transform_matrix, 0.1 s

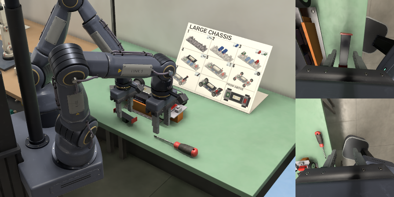R 311 -331 217, 0 0 -100, -93 -36 0, 48. L 352 23 51, 0 0 -100, -97 -25 0, 49. Base. Camera -327 -1349 1101, 42 73 -54, 86 -51 -1
right matrix: 0.360 -0.933 -0.003 0.311 -0.933 -0.360 0.001 -0.331 -0.002 0.002 -1.000 0.217; gripper: 0.048
left matrix: 0.247 -0.969 -0.005 0.352 -0.969 -0.247 0.005 0.023 -0.006 0.003 -1.000 0.051; gripper: 0.049
base: 0.000 0.000 0.000

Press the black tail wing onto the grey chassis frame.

left matrix: 0.240 -0.971 -0.003 0.353 -0.971 -0.240 0.004 0.023 -0.005 0.002 -1.000 0.035
